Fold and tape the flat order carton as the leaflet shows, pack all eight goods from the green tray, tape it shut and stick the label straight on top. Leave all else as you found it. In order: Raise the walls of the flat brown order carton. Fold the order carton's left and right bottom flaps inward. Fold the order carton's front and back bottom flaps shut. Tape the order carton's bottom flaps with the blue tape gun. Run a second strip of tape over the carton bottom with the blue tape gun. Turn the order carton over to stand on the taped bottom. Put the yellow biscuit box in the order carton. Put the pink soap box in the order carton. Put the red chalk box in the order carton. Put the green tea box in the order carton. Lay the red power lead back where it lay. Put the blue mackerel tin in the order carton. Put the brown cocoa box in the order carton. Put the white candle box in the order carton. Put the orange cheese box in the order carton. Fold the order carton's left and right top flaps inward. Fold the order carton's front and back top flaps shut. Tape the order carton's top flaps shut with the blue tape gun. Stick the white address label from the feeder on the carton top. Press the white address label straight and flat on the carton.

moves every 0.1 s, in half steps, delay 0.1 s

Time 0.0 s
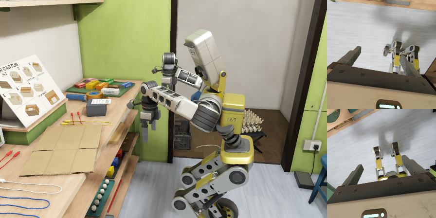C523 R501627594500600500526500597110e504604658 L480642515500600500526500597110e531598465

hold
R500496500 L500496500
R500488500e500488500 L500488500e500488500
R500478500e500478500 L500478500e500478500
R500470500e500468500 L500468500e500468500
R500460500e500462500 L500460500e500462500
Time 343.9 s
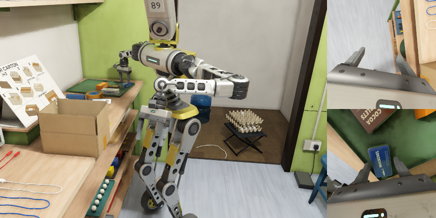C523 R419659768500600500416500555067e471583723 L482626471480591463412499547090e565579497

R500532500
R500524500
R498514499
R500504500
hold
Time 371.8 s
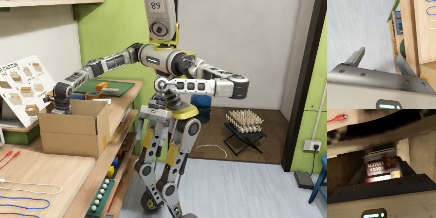C523 R372650536479598502510500600080e402590604 L482626471480591463412499547090e565579497

R500510500
R500510500
R502510501
R501510503
R499510502
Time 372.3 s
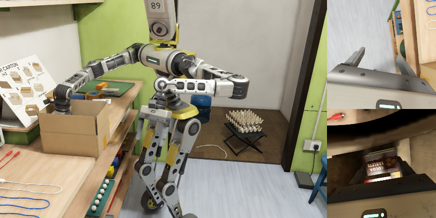C523 R372653536479598502510500600080e402592605 L482626471480591463412499547090e565579497

R499510502500502500500
R500500500500500500500
R500498500
hold
hold
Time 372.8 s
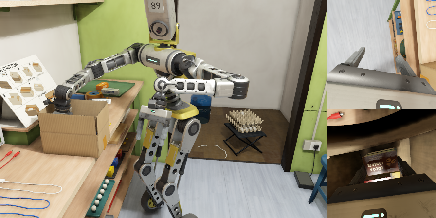C523 R372653536480598502510500600080e402592604 L482626471480591463412499547090e565579497

hold
hold
R500500500500500500514
R500500500500502500512
hold
R500500500500500500500
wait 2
R500492500
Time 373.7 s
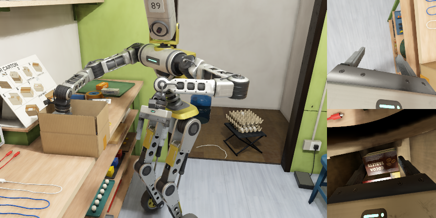C523 R372653536480598502510500599092e402592604 L482626471480591463412499547090e565579497

R498468499
R499444497
R501434498
R500432500
R500430500
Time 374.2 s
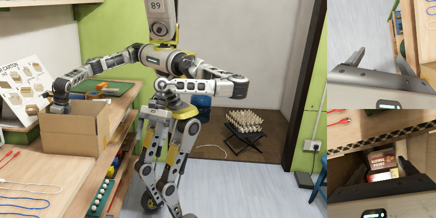C523 R372641536480598502510500599092e400586605 L482626471480591463412499547090e565579497

R500426500
R500424500
R501422503e498456496
R501418505
R499424509
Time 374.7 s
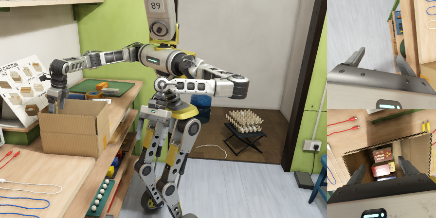C523 R372623536480598502510500599092e400578605 L482626471480591463412499547090e565579497

R499458506
R499490502
hold
R500500500
R501496505500500500492
